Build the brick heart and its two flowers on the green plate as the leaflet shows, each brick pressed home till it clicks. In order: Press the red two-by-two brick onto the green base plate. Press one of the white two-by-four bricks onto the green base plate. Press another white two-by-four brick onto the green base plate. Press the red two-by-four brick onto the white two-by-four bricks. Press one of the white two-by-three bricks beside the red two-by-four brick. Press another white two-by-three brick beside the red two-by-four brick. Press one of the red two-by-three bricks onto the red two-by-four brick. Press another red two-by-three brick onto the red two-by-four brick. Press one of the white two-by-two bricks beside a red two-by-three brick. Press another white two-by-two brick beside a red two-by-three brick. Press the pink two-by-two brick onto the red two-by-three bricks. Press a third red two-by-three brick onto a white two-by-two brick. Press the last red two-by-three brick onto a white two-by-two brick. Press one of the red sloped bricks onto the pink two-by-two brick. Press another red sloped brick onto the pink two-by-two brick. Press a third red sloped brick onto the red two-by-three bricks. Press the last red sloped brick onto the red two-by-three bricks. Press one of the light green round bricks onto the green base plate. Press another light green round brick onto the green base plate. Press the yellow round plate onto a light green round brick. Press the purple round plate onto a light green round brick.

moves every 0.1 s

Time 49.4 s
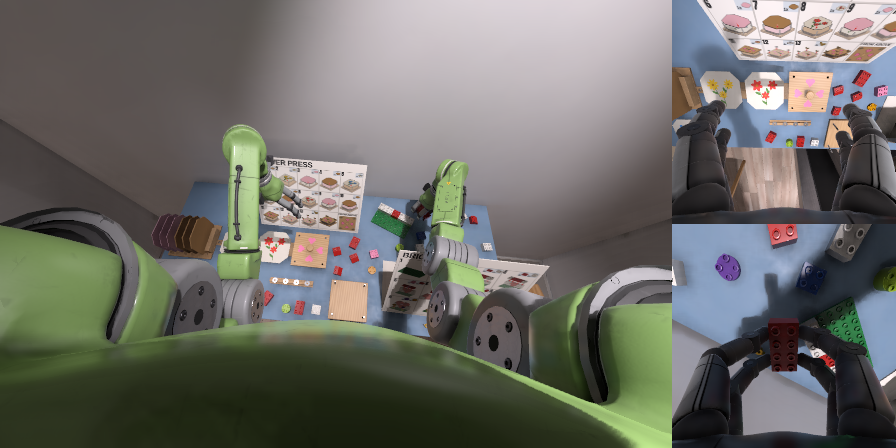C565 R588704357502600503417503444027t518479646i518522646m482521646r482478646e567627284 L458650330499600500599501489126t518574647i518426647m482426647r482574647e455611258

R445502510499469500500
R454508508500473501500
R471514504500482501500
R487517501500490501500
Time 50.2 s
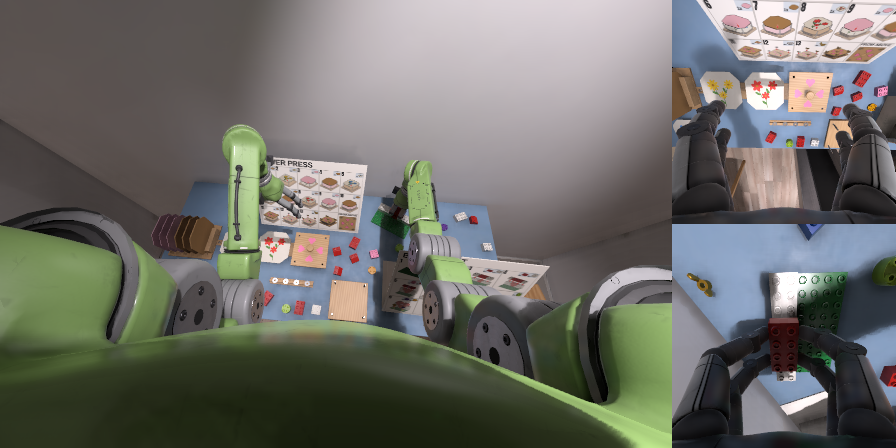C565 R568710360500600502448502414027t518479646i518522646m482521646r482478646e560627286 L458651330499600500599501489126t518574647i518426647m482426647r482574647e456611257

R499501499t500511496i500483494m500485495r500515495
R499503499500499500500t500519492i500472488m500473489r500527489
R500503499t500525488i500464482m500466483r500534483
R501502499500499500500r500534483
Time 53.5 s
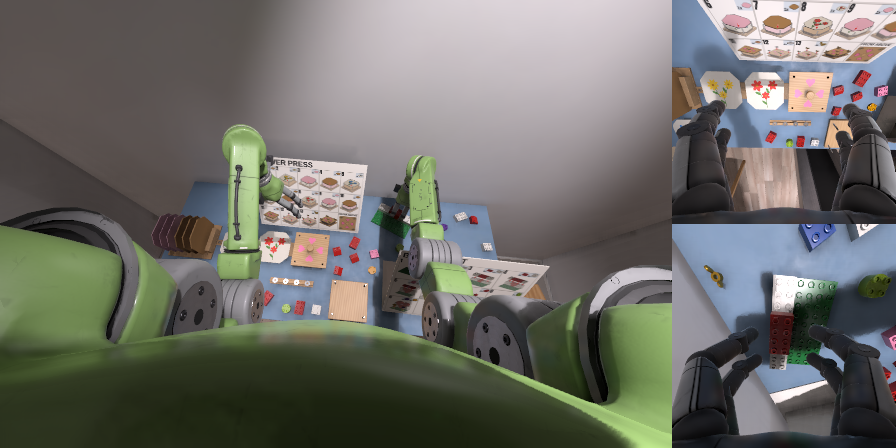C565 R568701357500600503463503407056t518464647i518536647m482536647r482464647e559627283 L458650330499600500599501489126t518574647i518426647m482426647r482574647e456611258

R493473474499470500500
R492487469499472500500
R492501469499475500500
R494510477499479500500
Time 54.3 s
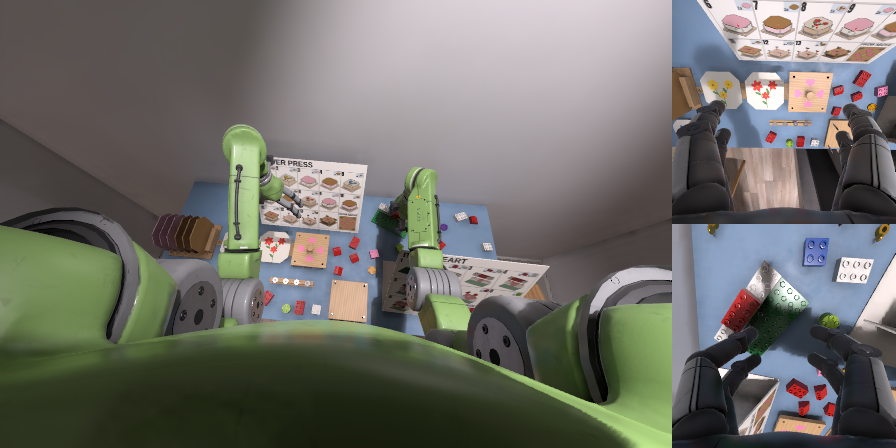C565 R565699342499600501519502402057t518464647i518537647m482537646r482463647e557630267 L458651330499600500599501489126t518574647i518426647m482426647r482574647e456611258

hold
L500499498 B500499500
B501494500
B503483500
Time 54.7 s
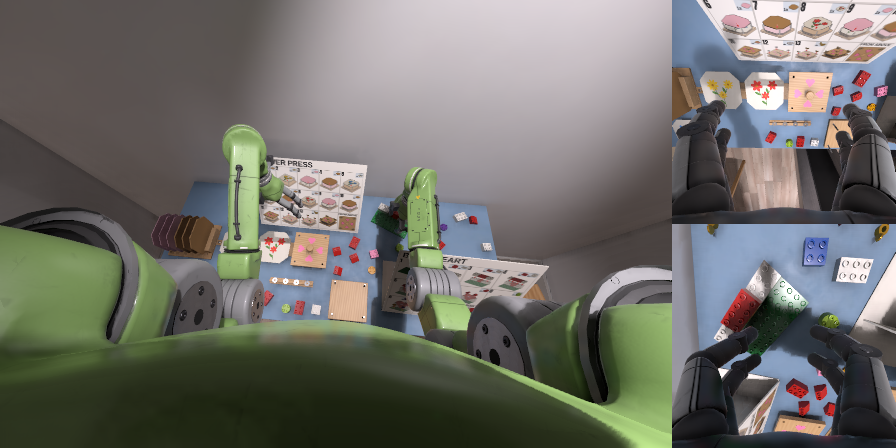C565 R565698342499600501518501402057t518464647i518537647m482537646r482463647e558630267 L458650330499600500599501489126t518574647i518426647m482426647r482574647e457611258

R503500499500500501500 B504471500
B506461500
B507453500
B508447500
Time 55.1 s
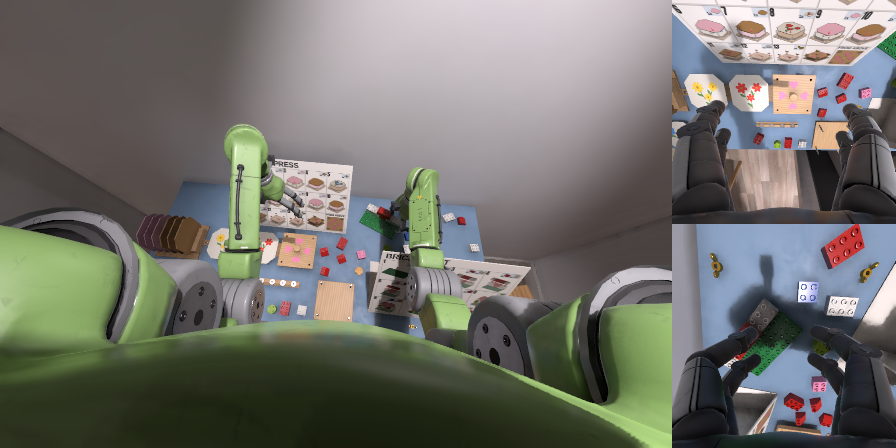C565 R566698342499600501519502402057t518464647i518537647m482537646r482463647e558630267 L459650330499600500599501489126t518574647i518426647m482426647r482574647e457611258

B508443500
R498499499 B509443500
B508446500
B507451500
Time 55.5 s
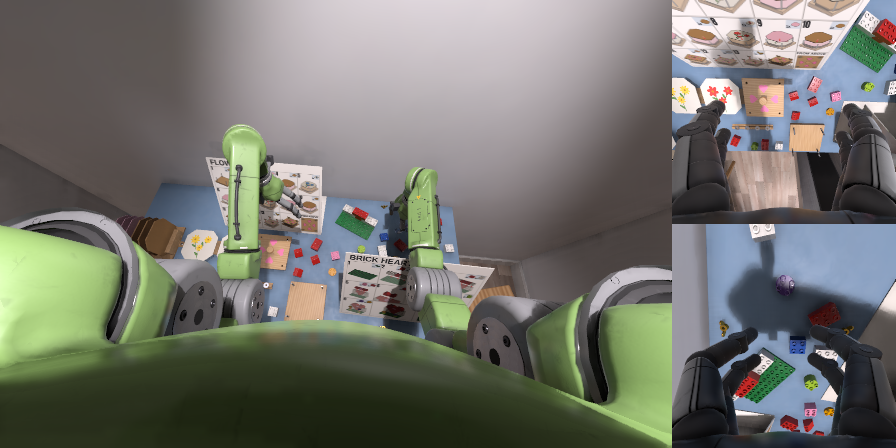C565 R564699342498600501518502402057t518464647i518537647m482537646r482463647e559630267 L458650330499600500599501489126t518574647i518426647m482426647r482574647e458611258

B506458500
B505468500
B504478500
B502490500
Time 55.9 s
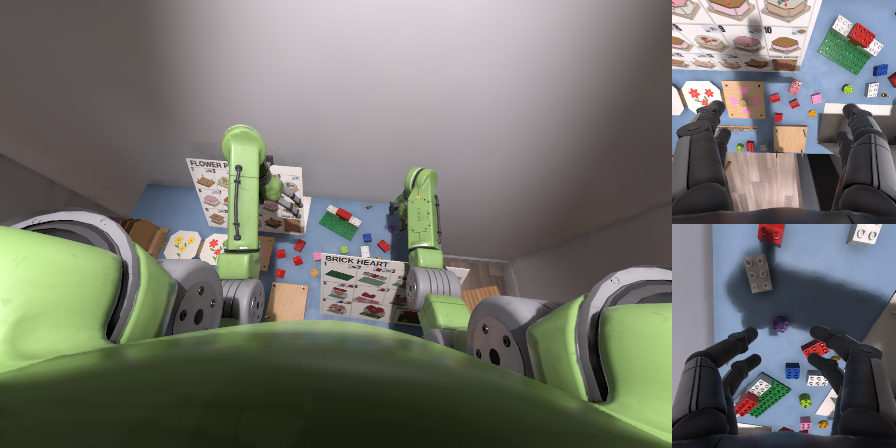C565 R563699342498600501518502402057t518464647i518537647m482537646r482463647e554630267 L457650330499600500599501489126t518574647i518426647m482426647r482574647e453611258

hold
hold
hold
hold
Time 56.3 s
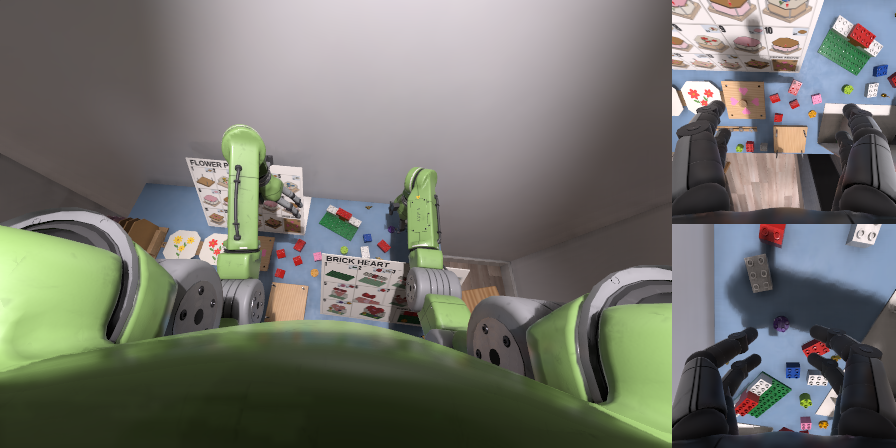C565 R565698342499600501519502402057t518464647i518537647m482537646r482463647e558630267 L458651330499600500599501489126t518574647i518426647m482426647r482574647e457611258

hold
hold
hold
hold
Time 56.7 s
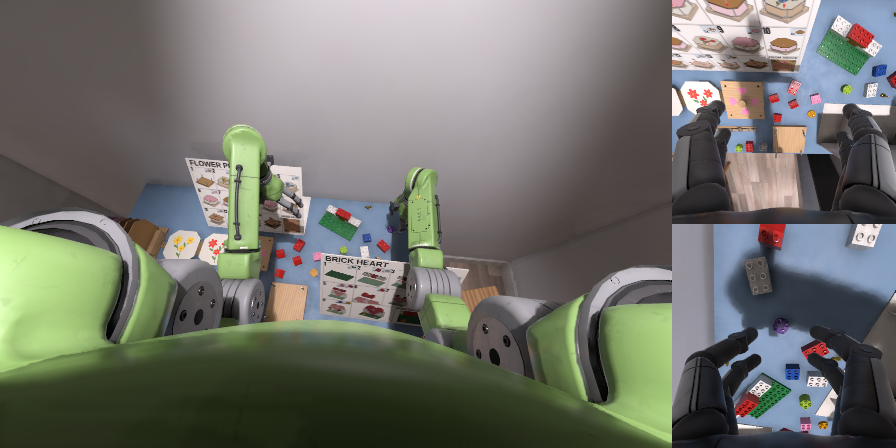C565 R564699342498600501518502402057t518464647i518537647m482537646r482463647e556630267 L458650330499600500599501489126t518574647i518426647m482426647r482574647e455611258

hold
R509501507500498500500t500502500i500498500m500498500r500502500
R522507515500495500500t500501500
R530515520501493500500t500508498i500488498m500488498r500512498
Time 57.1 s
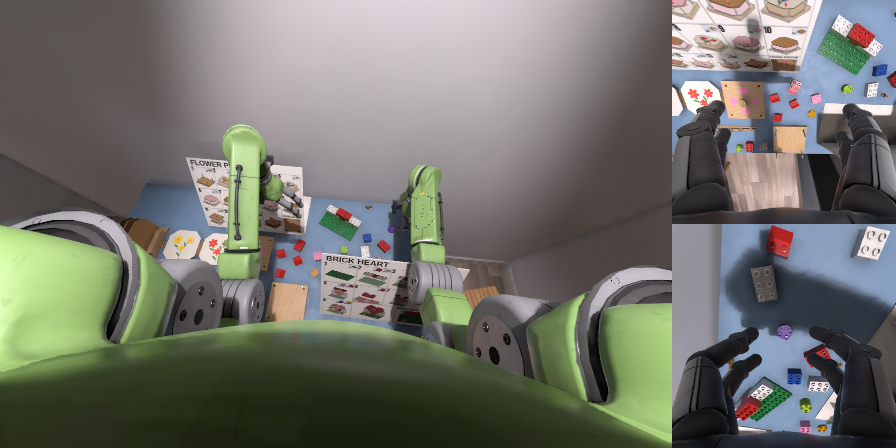C565 R570700345499600501522501402055t518465647i518536647m482536646r482464647e559629272 L458650330499600500599501489126t518574647i518426647m482426647r482574647e456611258

R532521521501492499500t500502500i500498500m500498500r500502500
R528519518501494499500t500505499i500494499m500494499r500506499
R520513513501496500500t500499501i500502501m500502501r500498501
R509506506
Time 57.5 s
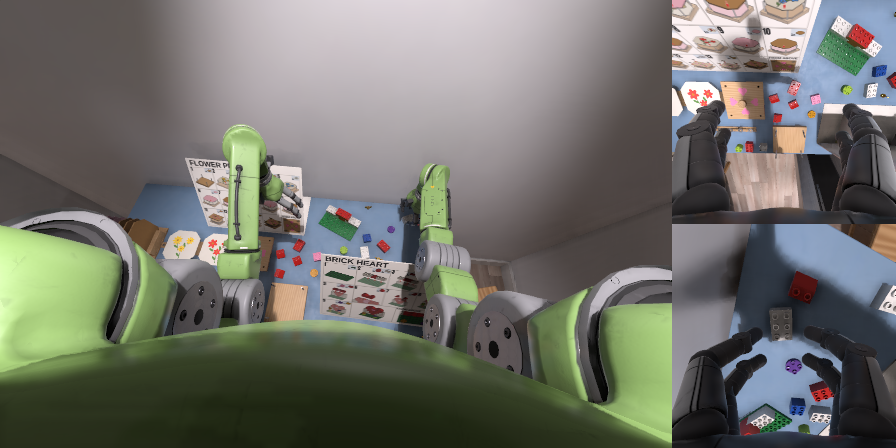C565 R581708353498600501531501405044t518469646i518530646m482530646r482470646e563627281 L458650330499600500599501489126t518574647i518426647m482426647r482574647e455611257

R502500500501499499500
hold
hold
hold
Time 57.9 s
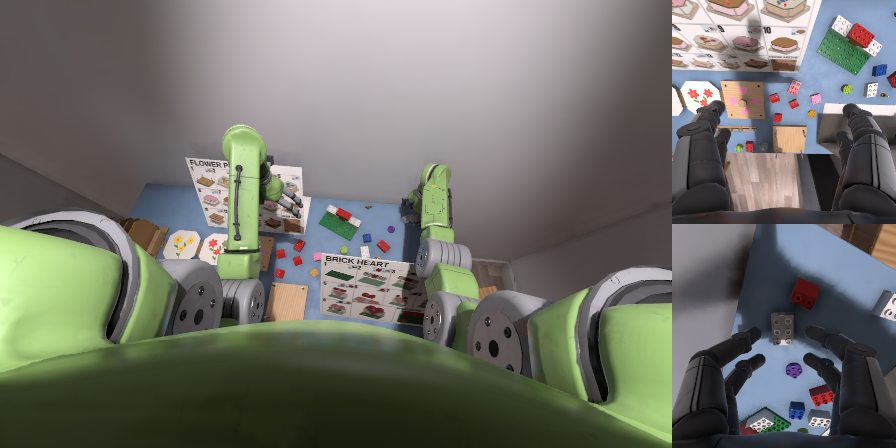C565 R582708353499600502532502405048t518468647i518532647m482531647r482469647e564627282 L458650330499600500599501489126t518574647i518426647m482426647r482574647e456611258

R500500500
R500501500
R500502500
R499502500
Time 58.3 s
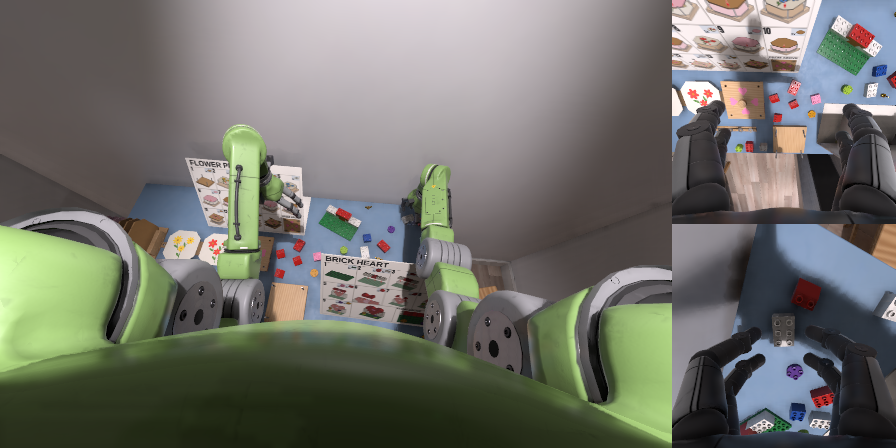C565 R582709353499600502532502405048t518468647i518532647m482531647r482469647e564627282 L458650330499600500599501489126t518574647i518426647m482426647r482574647e456611258

hold
R500499499
hold
hold
R501503500
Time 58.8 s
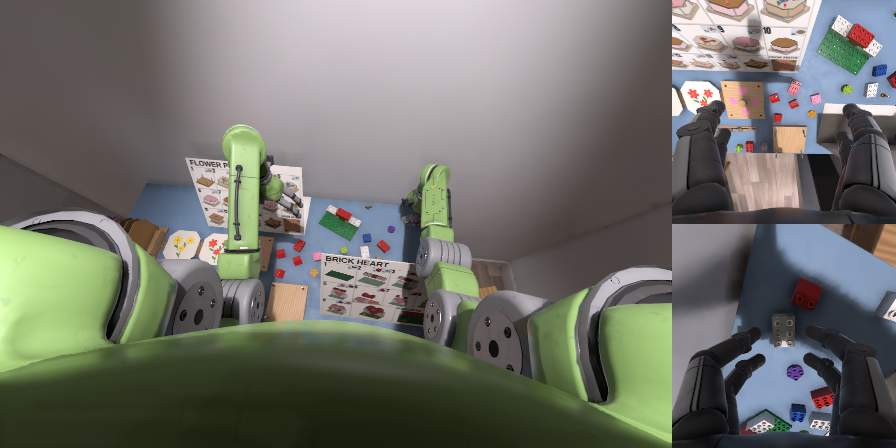C565 R582710354499600502532502405048t518468647i518532647m482531647r482469647e564627283 L458650330499600500599501489126t518574647i518426647m482426647r482574647e456611258

R503508500501500501500
R503513499
R502517498
R501516498
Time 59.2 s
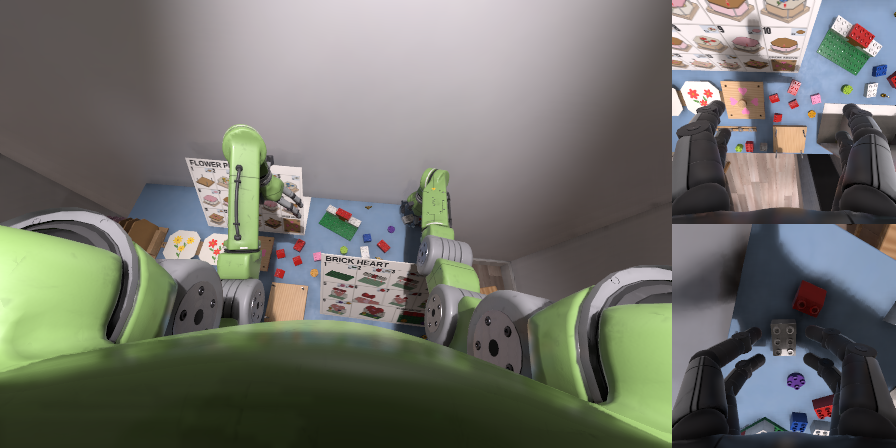C565 R583715354498600502532503405048t518468647i518532647m482531647r482469647e565627284 L458650330499600500599501489126t518574647i518426647m482426647r482574647e456611258

R500513498
R500507499
hold
hold
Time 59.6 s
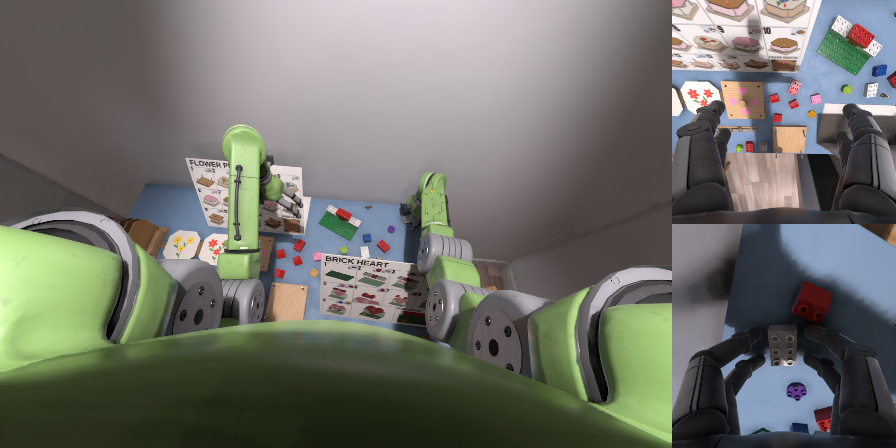C565 R583719354498600502532503405048t518468647i518532647m482531647r482469647e565627285 L458650330499600500599501489126t518574647i518426647m482426647r482574647e456611257

hold
hold
hold
R500498499
hold
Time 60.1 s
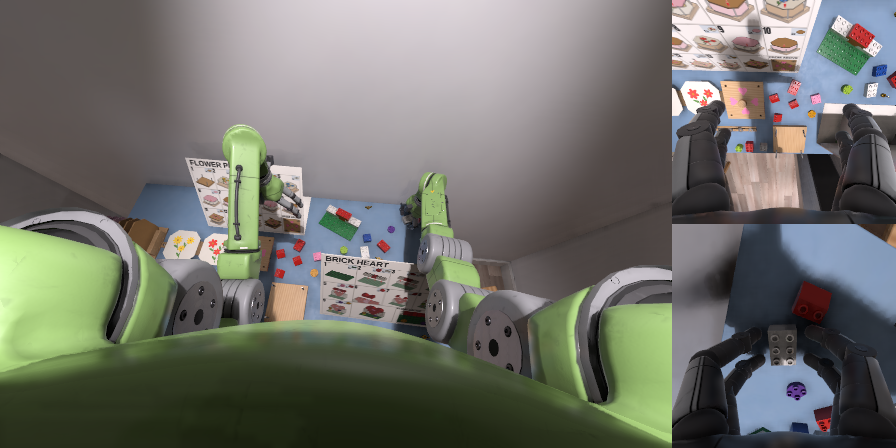C565 R583719354498600502532503405048t518468647i518532647m482531647r482469647e565627285 L458650330499600500599501489126t518574647i518426647m482426647r482574647e456611258

hold
Rt500501500i500499500m500499500r500501500
R498501499499500500500t500506500i500494500m500494500r500506500
R497503499t500512500i500488500m500488500r500512500
Rt500512500i500488500m500488500r500512500
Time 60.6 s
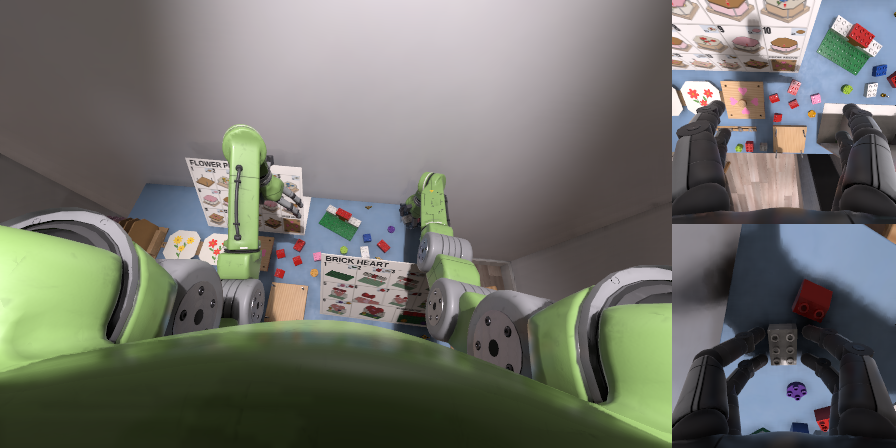C565 R582720354498600501532502405036t518474647i518526647m482526647r482474647e565627286 L458650330499600500599501489126t518574647i518426647m482426647r482574647e456611258

Rt500512500i500488500m500488500r500512500
Rt500502499i500496499m500497499r500504499
R500498499t500505497i500491496m500491496r500508496
R500488499t500508496i500486494m500486494r500513494
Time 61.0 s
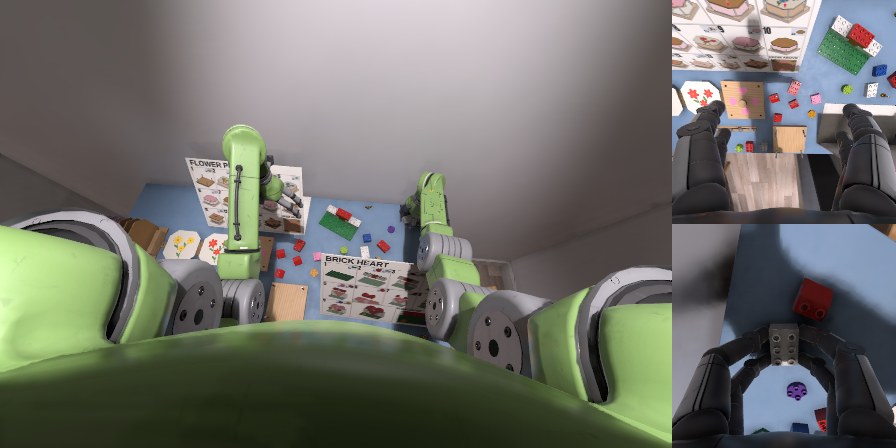C565 R582720354498600501532502405028t518478647i518522647m482522647r482478647e565627286 L458650330499600500599501489126t518574647i518426647m482426647r482574647e456611258

R499476499m500487495
R495473498500503500500i500488496
R490475498500507500500
R479478497500511500500
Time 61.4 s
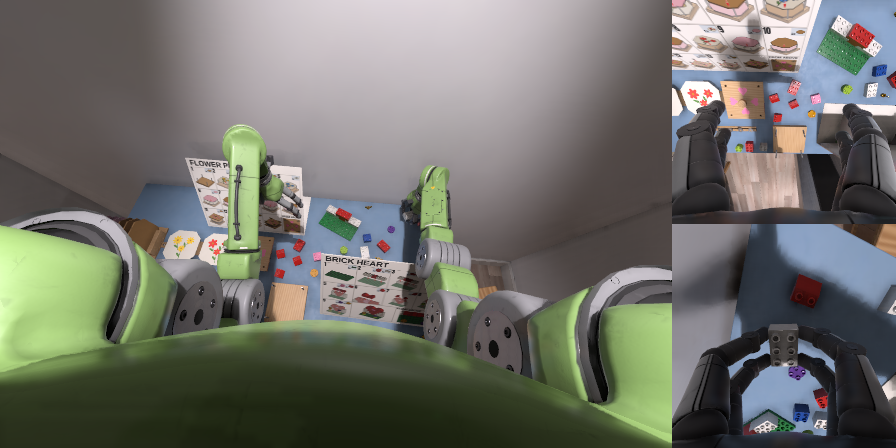C565 R580709353498600502527503404027t518479646i518521646m482521646r482478646e563627282 L458650330499600500599501489126t518574647i518426647m482426647r482574647e456611258

R467482495499515500500
R455486495499519500500
R445488495499522500500
R441491494500524500500
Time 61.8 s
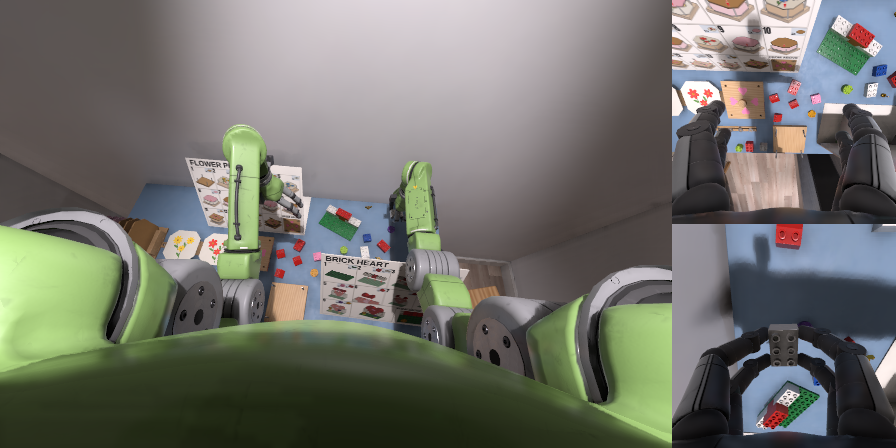C565 R564703352499600502504502400027t518479646i518521646m482521646r482478646e556629277 L458650330499600500599501489126t518574647i518426647m482426647r482574647e456611258

R441494494500524501500
R441497493500524501500
R442501493500524501500
R451509494500521501500
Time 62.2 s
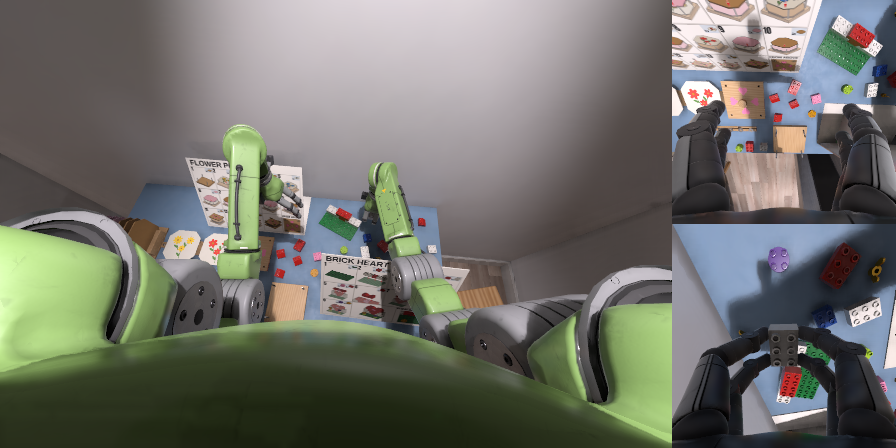C565 R535701350501600503464503407027t518479646i518521646m482521646r482478646e548630275 L458650330499600500599501489126t518574647i518426647m482426647r482574647e456611258

R463517495500517501500
R479521497500510501500
R492520500
R500512500
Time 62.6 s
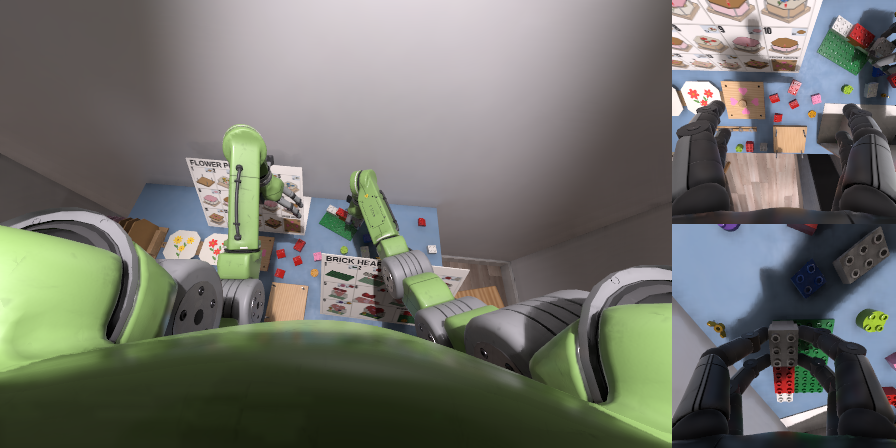C565 R524710349501600502449502414027t518479646i518521646m482521646r482479646e545631277 L458651330499600500599501489126t518574647i518426647m482426647r482574647e456611258

R501503499500500501500
hold
hold
R499501500t500511496i500484495m500485495r500516495
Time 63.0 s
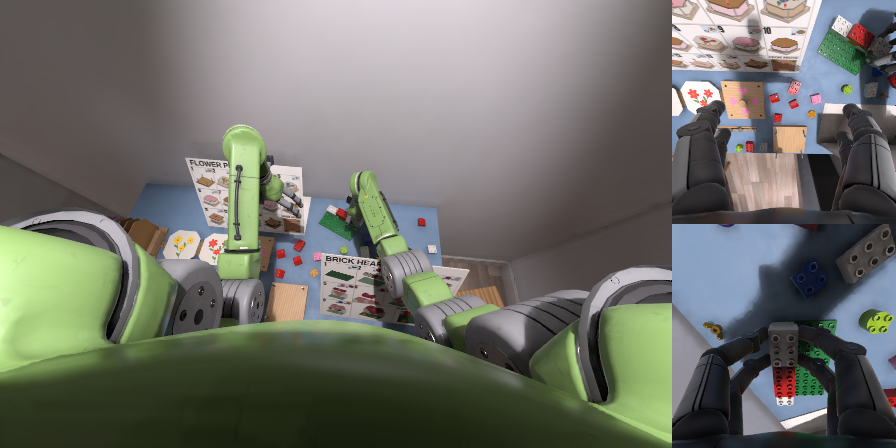C565 R524711349500600502449502414027t518479646i518521646m482521646r482479646e544631277 L458650330499600500599501489126t518574647i518426647m482426647r482574647e456611258

R497503502t500519492i500473488m500473489r500527488
R497504502t500525488i500466482m500466483r500535482
R498503501i500465482
R499502500m500466483
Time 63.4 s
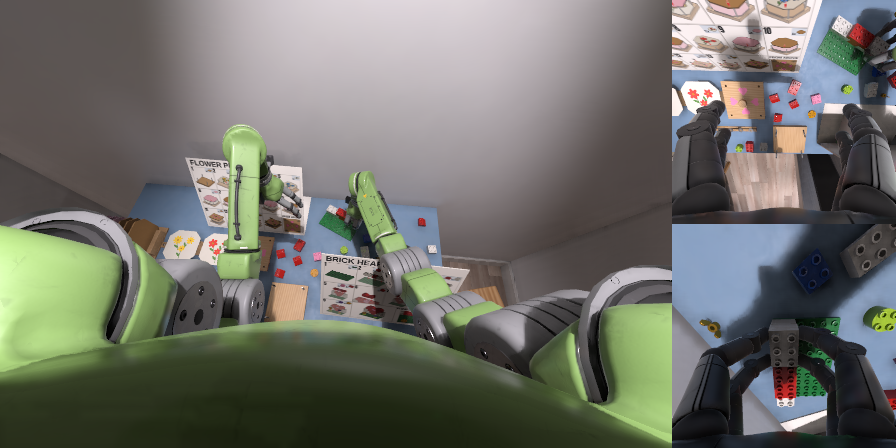C565 R523712350500600502449502414025t518480646i518521646m482521646r482480646e544631278 L458651330499600500599501489126t518574647i518426647m482426647r482574647e456611258

R500502499
R501501498
R501502498
hold
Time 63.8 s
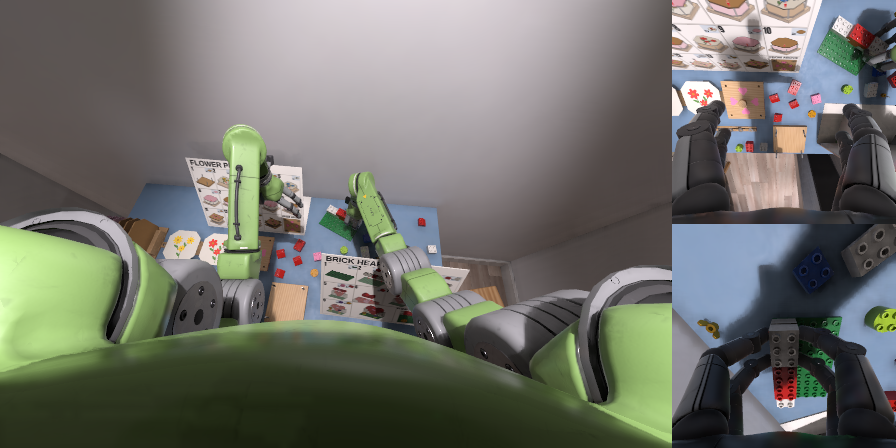C565 R523713350500600502449502414025t518480646i518521646m482521646r482480646e544631279 L458650330499600500599501489126t518574647i518426647m482426647r482574647e456611258

hold
hold
R501502499
R501504499
R501507499
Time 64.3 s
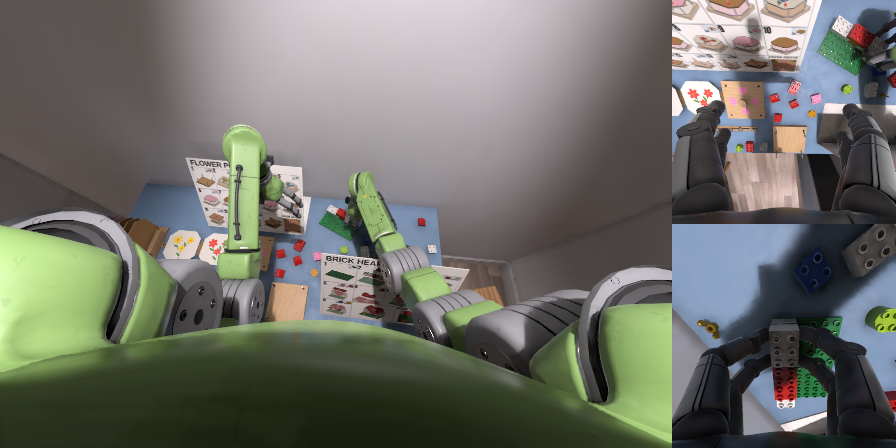C565 R523713350500600502449502414025t518480645i518521646m482521646r482480645e544631279 L458650330499600500599501489126t518574647i518426647m482426647r482574647e456611258

R501509499
R501511499
R501511499
hold
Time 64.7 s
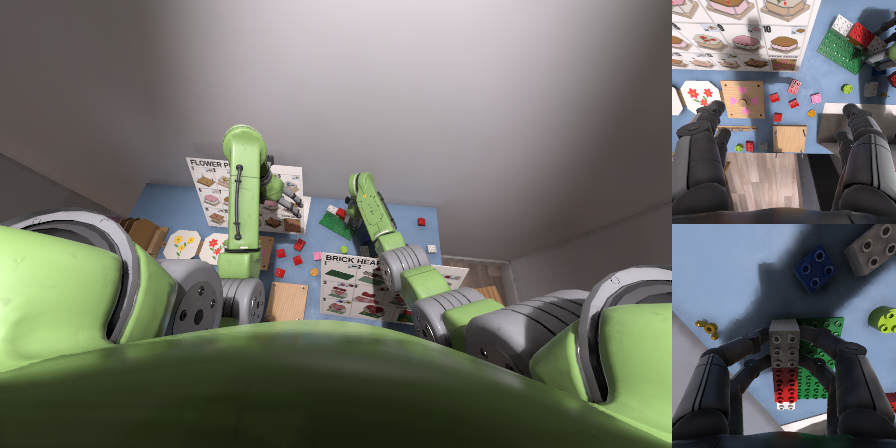C565 R523714352500600502449502414025t518480645i518521646m482521646r482480645e544631281 L458650331499600501599501489126t518574647i518426647m482426647r482574647e456611259

hold
hold
R501508498t500518493i500473489m500473489r500526489 Lt500497500i500503500m500503500r500497500
R501505498t500506498i500490497m500490497r500509497 Lt500492500i500509500m500509500r500491500
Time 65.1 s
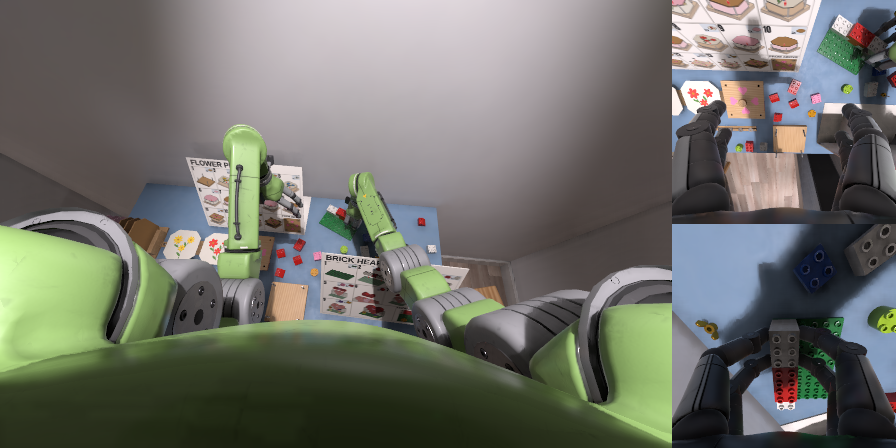C565 R523714351500600502449502414025t518480645i518521646m482521646r482480645e544631281 L458650331499600501599501489126t518572647i518428647m482428647r482572647e456611259

R501503498t500499500i500500501m500500501r500500501 Lt500488500i500512500m500512500r500488500
R501501498t500499500i500501500m500501500r500499500 L502499500500501500500t500490500i500511500m500511500r500489500
Rt500499500i500501500m500501500r500499500 L510498500500506500500t500492500i500511500m500511500r500489500
R501498498t500498500i500501500m500501500r500499500 L520499500500513500500t500494500i500511500m500511500r500489500
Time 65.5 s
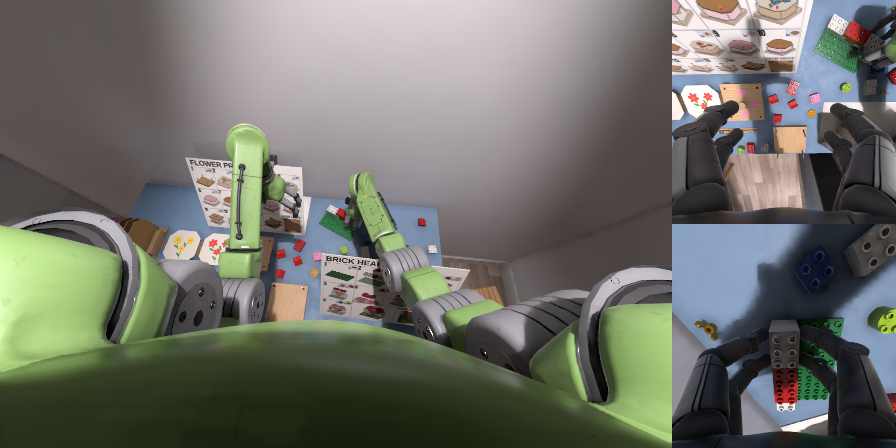C565 R523714350500600502449502414030t518478646i518524646m482524646r482477646e544631279 L461650330499600500599501483099t518559647i518443647m482443647r482557647e456611258

R501486498t500494500i500505500m500505500r500494500 L530503498500520500500t500495500i500511500m500511500r500489500e503507504
R501472499t500487501i500512500m500512500r500486500 L537508496500525500500t500494500i500511500m500511500r500489500e504513503
R505459495500504500500t500488501i500512500m500512500r500486500 L541513494500528500500t500493500i500511500m500511500r500489500
R510450491500508500500r500491500 L543518493500530499500t500492500i500511500m500511500r500489500
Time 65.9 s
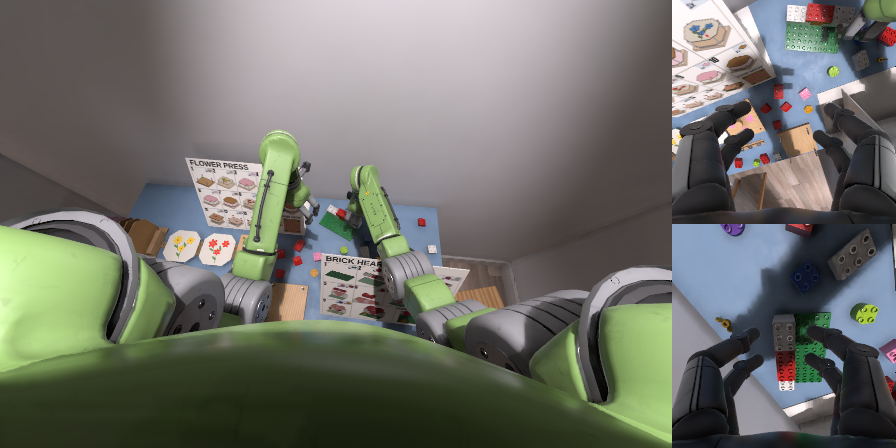C565 R524701349500600503445502416053t518465646i518535646m482534646r482465646e545631275 L476655329499600500585501447078t518550647i518457647m482457647r482543647e458615259

R519448483500510500500 L543520494500530499500t500491500i500512500m500512500r500488500e506512504
R528451476499511500500 L542521497500530499500t500491500i500505500m500505500r500495500e507509506
R535459468499511500500 L542522498500530499500t500491500i500505500m500505500r500495500e509512509
R540468463499511500500 L542522498501530499500t500490500i500504500m500504500r500496500
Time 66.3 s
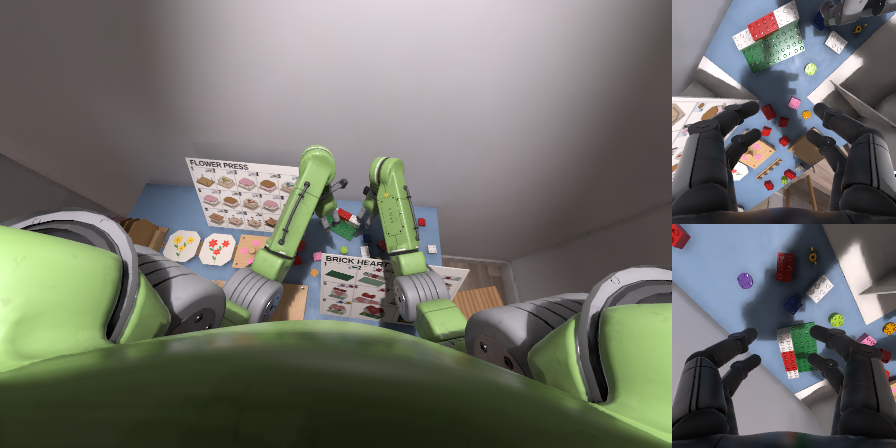C565 R537681338500600504433503426057t518464647i518537646m482536646r482463646e550630264 L494665328499600500552501415058t518539647i518465647m482465647r482535647e461620262

R543477459498511499500 L543522498501531499500t500498499i500506499m500506499r500494499
R544483459498511499500 L542522498500531499500t500489498i500519496m500519496r500481496
R547488462498511500500 L542521499500530499500t500496500i500501500m500501500r500499500
R551492467498511500500e504492473 L541519499500529499500t500491499i500508498m500508498r500492498
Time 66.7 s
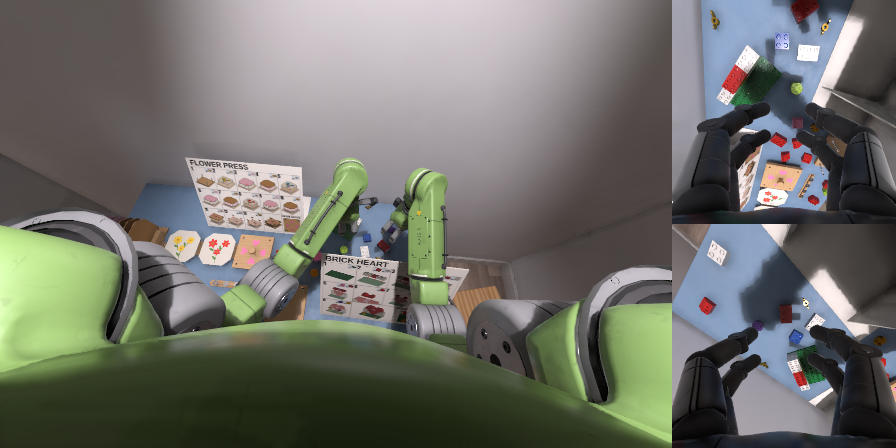C565 R557674322500600503421502438057t518464647i518537646m482536646r482463646e554629248 L512674328499600500508500400039t518530646i518475646m482475646r482525646e468625268

R555494477498511499500 L539516499501528499500t500502501i500491502m500491502r500509502
R558494486499511499500 L535514498501525499500r500507501
R560493488499511499500 L526512499500519499500i500493501m500493501
R560493485499511498500 L517510500500514498500t500501500
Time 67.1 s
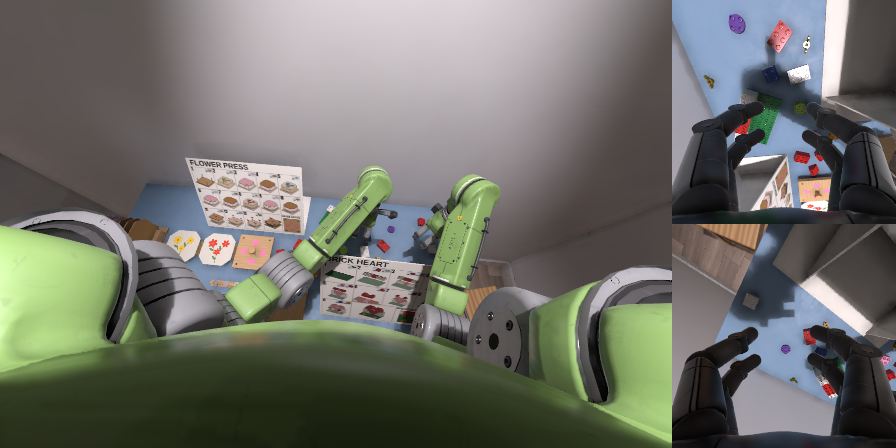C565 R582671315500600502412501452057t518464647i518537646m482536646r482463646e555626245 L526680328499600500474500403047t518532647i518469647m482469647r482531647e475627272

R558493480499511498500 L508506499501508498500
R556493475499511499500
R553493471499510499500
R548493469500509498500 L498499499500500500500
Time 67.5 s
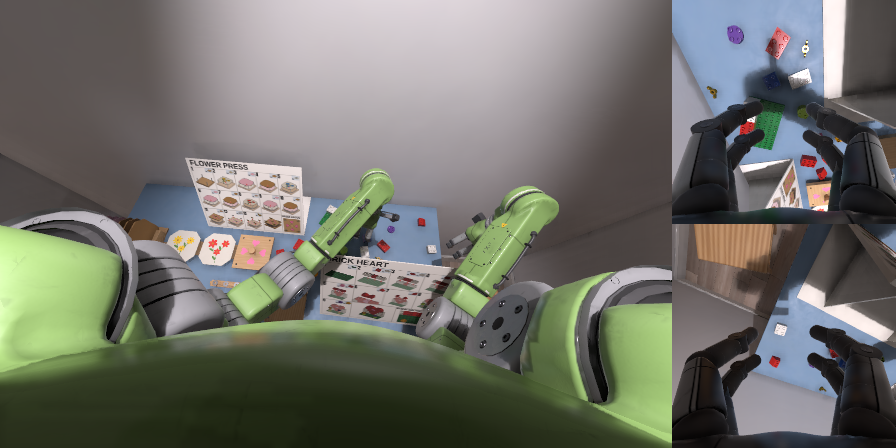C565 R606669305500600502406501466057t518464647i518537646m482536646r482463646e559624247 L527681328500600501470501405047t518532647i518469646m482469646r482532646e476627273

R541493468500509498500
R535494468499508499500
R533494465499508499500
R533493460499509499500
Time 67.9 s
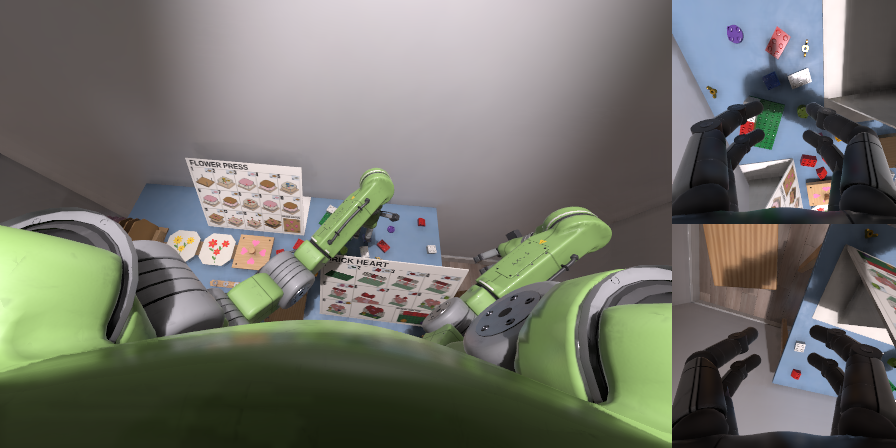C565 R621666290501600501402501478057t518464647i518537646m482536646r482463646e562622247 L527681328500600501470501405047t518532647i518469646m482469646r482532646e476627273

R533493454499510499500
R532492449499511499500 L499499499
R528493445499511499500
R525494443499511499500
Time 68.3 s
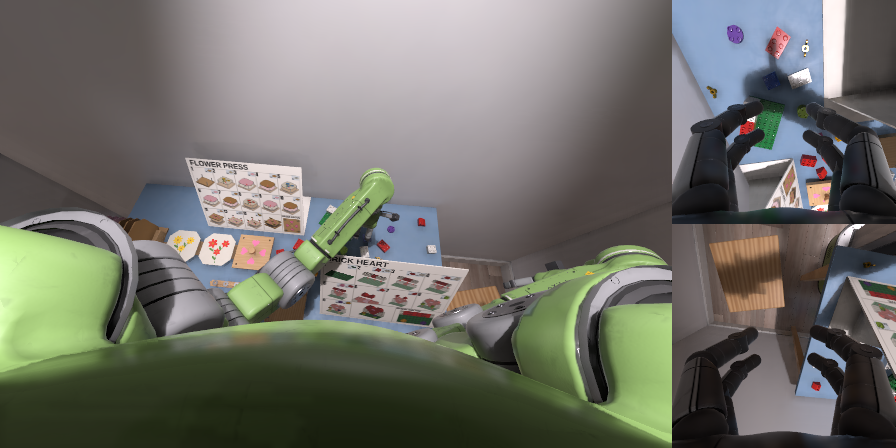C565 R635664269502600501400502494057t518464647i518537646m482536646r482463646e565620245 L527681328500600501470501405047t518532647i518469646m482469646r482532646e476627273

R520494442499511500500
R517494441499511499500
R517495445499510499500
R519496452499509500500
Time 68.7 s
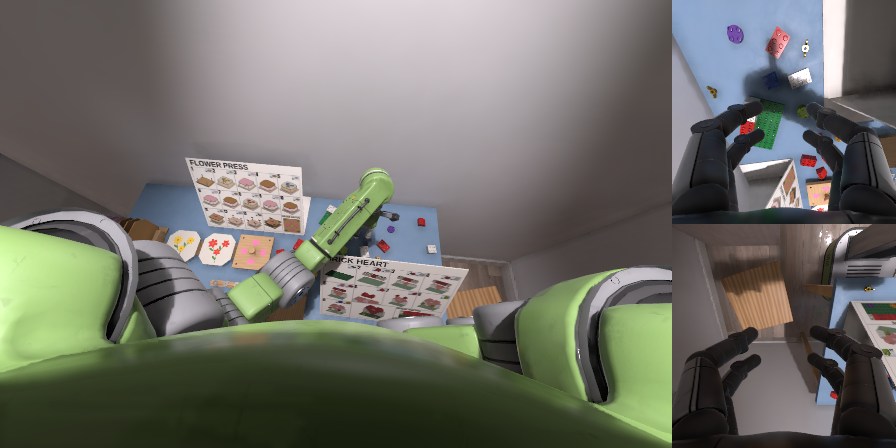C565 R642662248502600501400502508057t518464647i518537646m482536646r482463646e569618242 L527681328500600501470501405047t518532647i518469646m482469646r482532646e476627273

R520497464499507500500
R519498476499505499500
R512498488499503499500e511495497
hold
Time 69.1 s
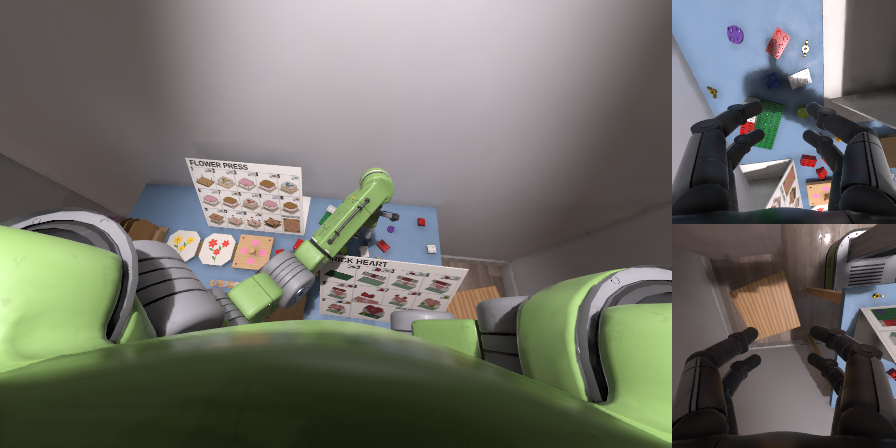C565 R650662237501600500401501516057t518464647i518537646m482536646r482463646e576616240 L527681328500600501470501405047t518532647i518469646m482469646r482532646e475627273

R498498499
hold
hold
hold
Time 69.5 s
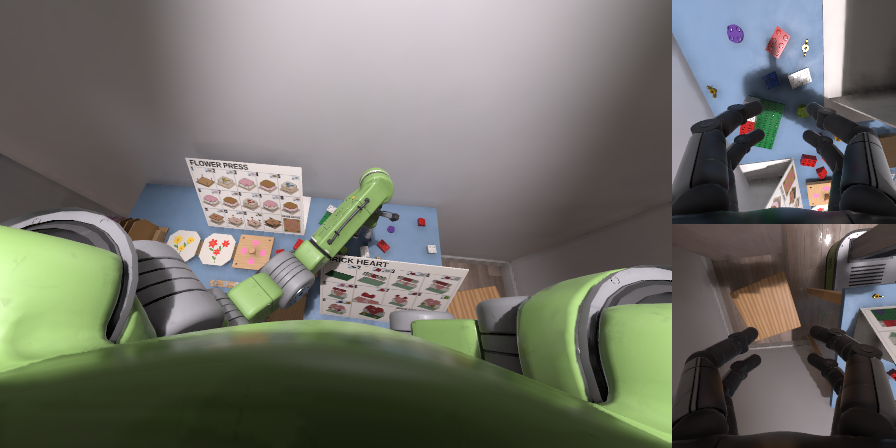C565 R650661237502600500401502516057t518464647i518537646m482536646r482463646e576616240 L527681328500600501470501405047t518532647i518469646m482469646r482532646e476627273

L500500498
R499501499 L499501498
hold
hold
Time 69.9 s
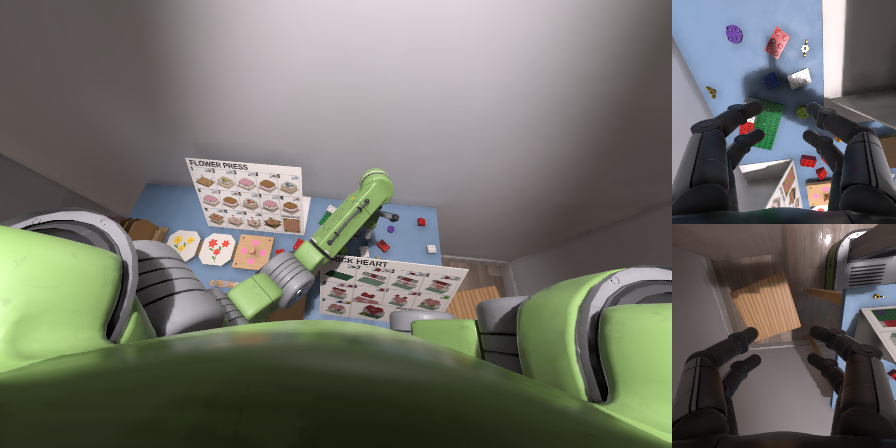C565 R650662237502600500401502516057t518464647i518537646m482536646r482463646e576616240 L527682328500600501470501405047t518532647i518469646m482469646r482532646e475627273

hold
L499500499 B501502500
B506511500
B513524500
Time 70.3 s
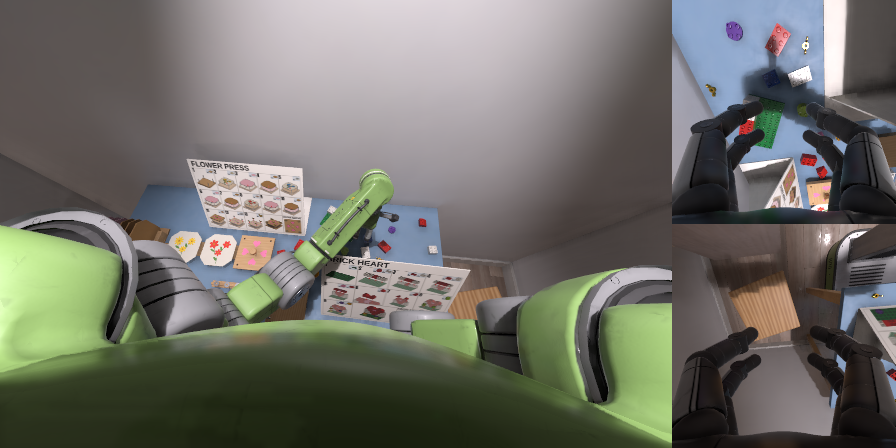C565 R649662237501600500401501516057t518464647i518537646m482536646r482463646e575616241 L526682329500600501470501405047t518532647i518469646m482469646r482532646e474628274

B519536499
B523545499
B526550500
B527552500
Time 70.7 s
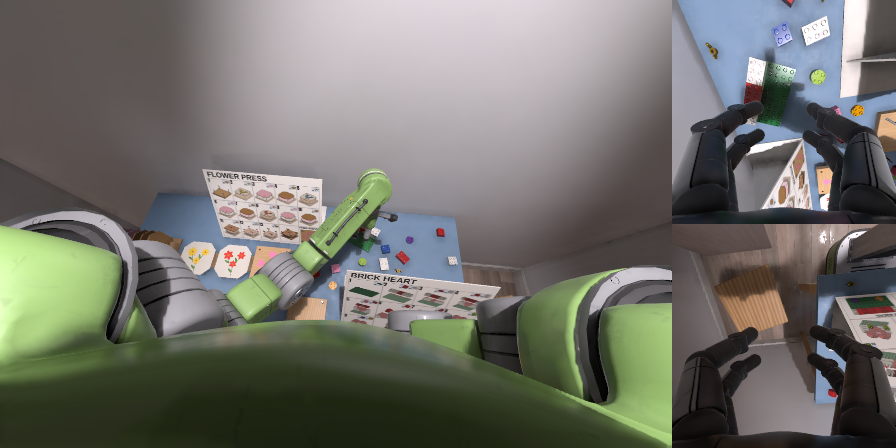C565 R649661237502600500401502516057t518464647i518537646m482536646r482463646e578616238 L526682328501600501470501405047t518532647i518469646m482469646r482532646e478628270

B526549499
B523543499
B518533500
B511521500
